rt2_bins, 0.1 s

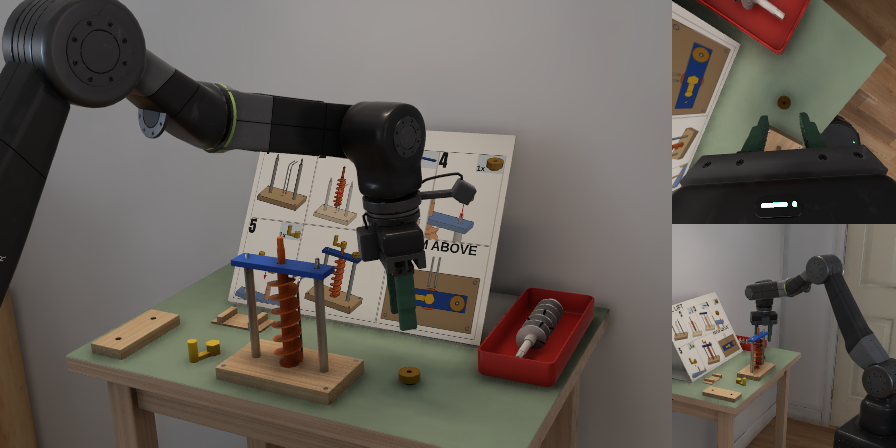R 685 -110 98, 4 -5 -100, -62 -78 1, 44. Camera -67 -748 531, 68 67 -31, 69 -72 -5

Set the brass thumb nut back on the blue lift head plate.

0 129 127 117 131 130 135 153
